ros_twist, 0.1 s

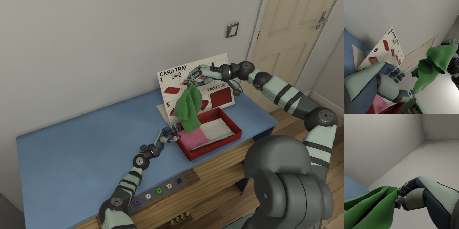R 592 -200 375, 34 62 -71, 34 62 71, 0, tips 15 38 102, 18 49 105, 4 49 105, -10 44 102. L 565 -129 166, -41 -83 37, -90 44 1, 38, tips 13 -14 105, 17 -65 105, 3 -65 106, -11 -65 103. Base. Camera 15 195 911, 62 -33 -71, -47 -88 0

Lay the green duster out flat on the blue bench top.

right_twist: {linear: {x: 0.000, y: 0.000, z: 0.000}, angular: {x: 0.00, y: 0.00, z: 0.00}}
right_gripper: {position: 0.000}
right_thumb: {thumb_x: 0.000, thumb_y: 0.000, thumb_z: 0.000}
right_index: {index_x: 0.000, index_y: 0.000, index_z: 0.000}
right_middle: {middle_x: 0.000, middle_y: 0.000, middle_z: 0.000}
right_ring: {ring_x: 0.000, ring_y: 0.000, ring_z: 0.000}
left_twist: {linear: {x: -0.031, y: -0.061, z: 0.021}, angular: {x: 0.00, y: 0.00, z: 0.00}}
left_gripper: {position: 0.038}
left_thumb: {thumb_x: 0.000, thumb_y: 0.000, thumb_z: 0.000}
left_index: {index_x: 0.000, index_y: 0.000, index_z: 0.000}
left_middle: {middle_x: 0.000, middle_y: 0.000, middle_z: 0.000}
left_ring: {ring_x: 0.000, ring_y: 0.000, ring_z: 0.000}
cmd_vel: {linear: {x: 0.000, y: 0.000}, angular: {z: 0.00}}
